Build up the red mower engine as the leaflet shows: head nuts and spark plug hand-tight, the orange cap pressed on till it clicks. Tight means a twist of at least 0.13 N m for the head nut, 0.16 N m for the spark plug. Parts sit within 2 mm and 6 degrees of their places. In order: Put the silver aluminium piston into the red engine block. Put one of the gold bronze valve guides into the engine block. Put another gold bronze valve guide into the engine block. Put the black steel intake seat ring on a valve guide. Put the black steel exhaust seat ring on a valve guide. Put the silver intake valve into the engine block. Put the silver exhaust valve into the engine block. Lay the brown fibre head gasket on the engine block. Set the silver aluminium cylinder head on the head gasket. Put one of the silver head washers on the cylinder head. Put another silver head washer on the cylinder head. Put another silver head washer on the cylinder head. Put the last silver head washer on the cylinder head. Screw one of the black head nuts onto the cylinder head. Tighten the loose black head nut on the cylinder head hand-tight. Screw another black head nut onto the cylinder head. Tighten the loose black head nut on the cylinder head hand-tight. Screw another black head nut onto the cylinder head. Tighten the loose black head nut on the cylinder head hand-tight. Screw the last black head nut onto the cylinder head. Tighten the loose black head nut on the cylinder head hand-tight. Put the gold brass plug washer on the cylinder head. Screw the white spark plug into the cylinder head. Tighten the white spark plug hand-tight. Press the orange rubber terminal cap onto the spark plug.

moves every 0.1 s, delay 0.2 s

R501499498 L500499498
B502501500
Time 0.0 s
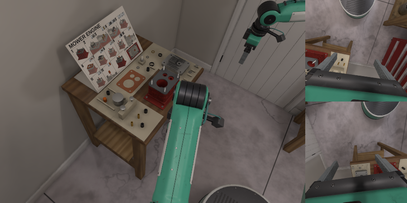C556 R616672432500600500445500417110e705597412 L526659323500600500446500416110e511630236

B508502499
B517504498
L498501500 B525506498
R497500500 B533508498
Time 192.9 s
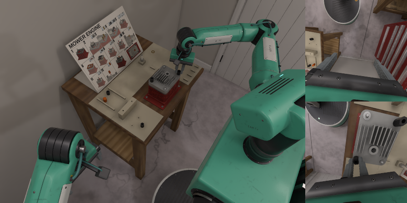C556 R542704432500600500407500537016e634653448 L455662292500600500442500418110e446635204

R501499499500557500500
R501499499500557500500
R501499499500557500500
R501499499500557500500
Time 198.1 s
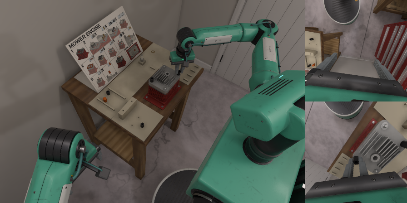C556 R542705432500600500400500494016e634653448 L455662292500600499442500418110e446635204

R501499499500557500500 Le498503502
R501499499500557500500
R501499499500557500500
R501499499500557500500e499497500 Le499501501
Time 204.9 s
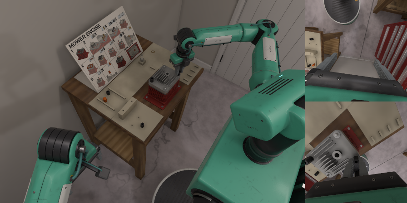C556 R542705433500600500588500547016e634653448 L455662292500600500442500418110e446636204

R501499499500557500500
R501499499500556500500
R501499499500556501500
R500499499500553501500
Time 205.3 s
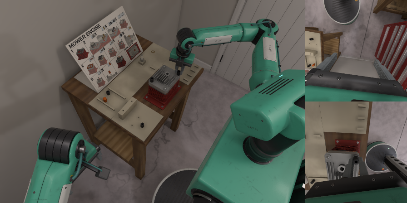C556 R542705433500600500592500461016e634652448 L455662292500600500442500418110e446636205

R500499499500533500500
R500499499500512500500
hold
hold
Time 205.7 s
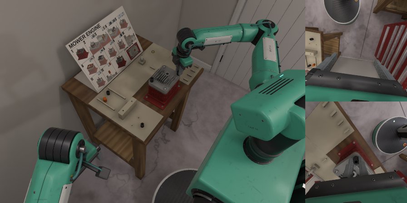C556 R542705433500600500544500410016e634653448 L455662292500600500442500418110e446636205

R501499499500476500514e499496500 Le500500501
R501499499500453500508
R501499499500447500500
R501500499500446500500
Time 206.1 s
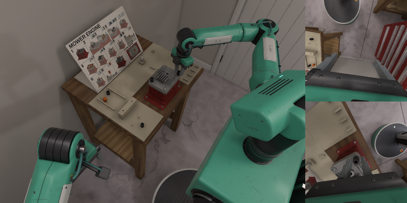C556 R542705432500600500556500417029e634652448 L455662292500600500442500418110e446636205

R501499499500445500500
R501499499500445500500e498499500
R500499499500445500500
R500499499500445500500
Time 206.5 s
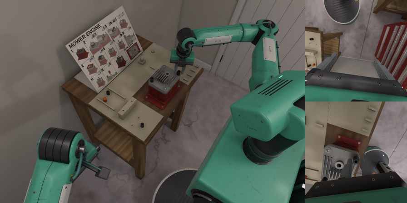C556 R542705432500600500599500485024e634653448 L455662292500600500442500418110e446636205

R501500499500445500500
R501499500500445501500e500499501
R501499500500445501500
R501499499501445500500
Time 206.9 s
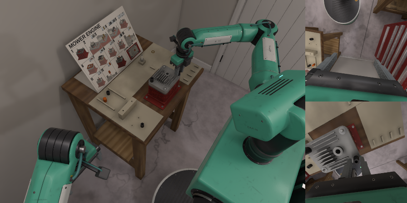C556 R542705432501600500577500564024e634653448 L455662292500600500442500418110e446636204

R501499499501446500500
R500499499500445500500e499498500 Le500500501
R500500499500446500500
R501499500500445500500
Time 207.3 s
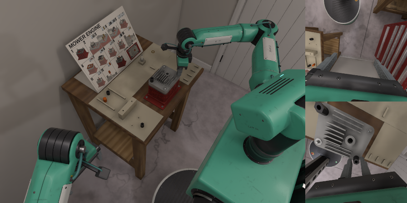C556 R542705432500600500504500600024e634653448 L455662292500600500442500418110e446635204

R501499499500445500500
R501499499500446500500
R501499499500445500500e499499501
R501499500500449500500 Le498504502
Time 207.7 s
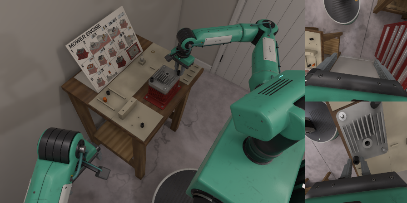C556 R542705432500600500422500562024e634653448 L455662292500600500442500418110e446635204

R500499499500469500500
R500499499500492500476
R501499499500520500500e499498501
R501499500500542500500
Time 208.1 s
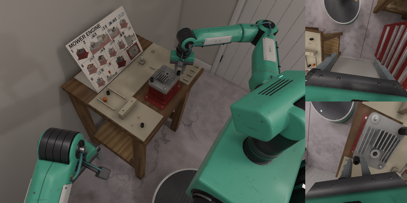C556 R542705432500600500400500508024e634653448 L455662292500600500442500418110e446636205

R501499500500552500500
R501499500500554500500e499499501
R501499499500552500500
R501499499500552500500
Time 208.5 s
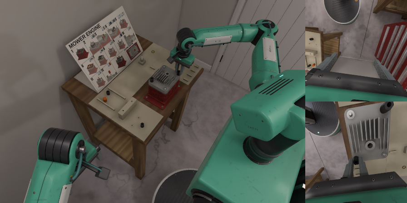C556 R542705432500600500424500565016e634653448 L455662292500600500442500418110e446636204

R501499499500552500500
R501499499500551500500e499498500 Le500500501
R501499499500552500500
R501499499500553500500
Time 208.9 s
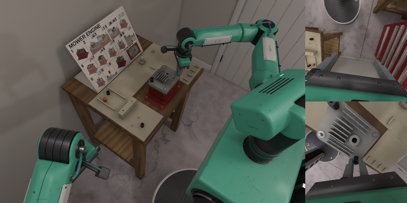C556 R542705432500600500493500600016e634653448 L455662292500600499442500418110e446635204

R501499499500553500500
R501499499500552500500
R501499498500552500500e499499501
R501499498500552500500 Le499501502
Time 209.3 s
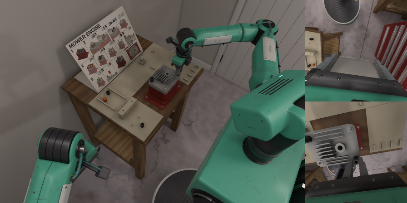C556 R542705433500600500567500574016e634653448 L455662292500600499442500418110e446635204

R501499498500552500500e499499499
R501499498500552500500
R501499498500552500500
R501499498500550500500
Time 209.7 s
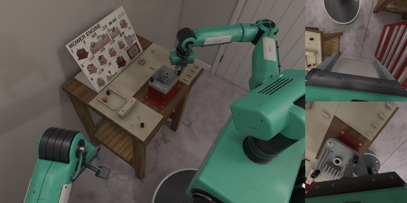C556 R542705433500600500600500504016e634653448 L455662292500600500442500418110e446636204

R500499498500538500500e498498500 Le499501501
R500499498500527500500
R500499498500522500500
R500499498500520500500
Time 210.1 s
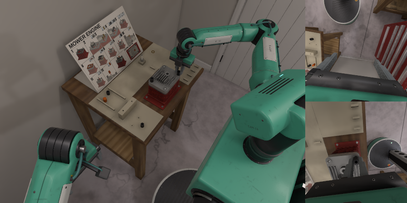C556 R542705433500600500582500442016e634652448 L455662292500600500442500418110e446635204

R500499499500495500500
R500499499500486500500
hold
hold
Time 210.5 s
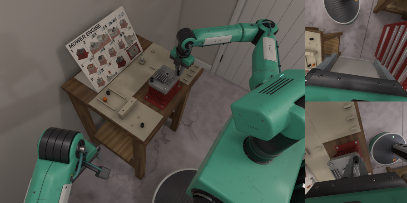C556 R542705433500600500577500436016e634652448 L455662292500600500442500418110e446636204

hold
R500499499500507500500
R500499499500515500500
R500499499500518501500
R500499499500518501500
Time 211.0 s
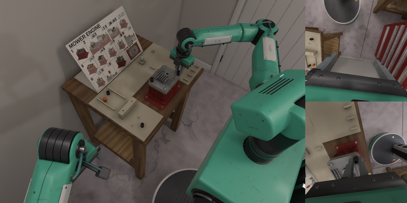C556 R542705433501600500573500431016e634653448 L455662292500600500442500418110e446636204

R501499499500512500500
R501499499500505500515
R500499499500502500508
hold
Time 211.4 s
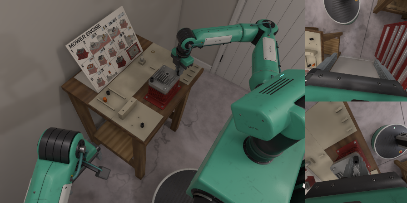C556 R542705433500600500558500419016e634653448 L455662292500600499442500418110e446636204

hold
hold
hold
R501492500
R500486498500498500500
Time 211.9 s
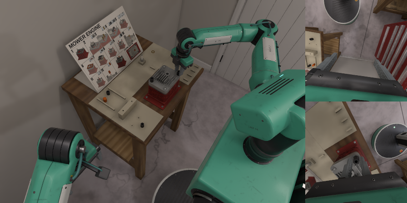C556 R542705432500600500557500418024e634653448 L455662292500600500442500418110e446636204

R495486491500488500500
R489491483500477500507e483494504
R482496476500466501500
R478499471500459500500
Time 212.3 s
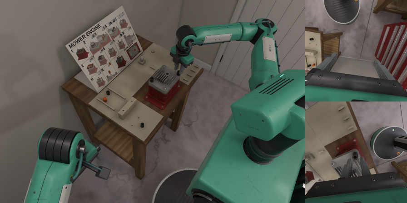C556 R541701430500600500567500426024e632652449 L455662292500600500442500418110e446636204

R477501469500455500500
R477502469500455500500
R477503469500455500500
R477504469500455501500e459500501
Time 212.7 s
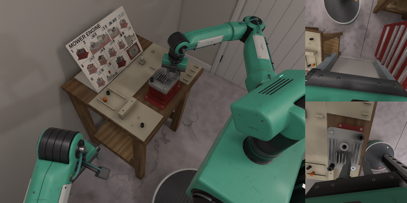C556 R531701418500600500598500479031e619651452 L455662292500600499442500418110e446636204

R478507470500456501500e462501500
R478511469500455501500e460504498
R477517468500455500500e459508497
R476521469500455500500e458511495 Le499501501
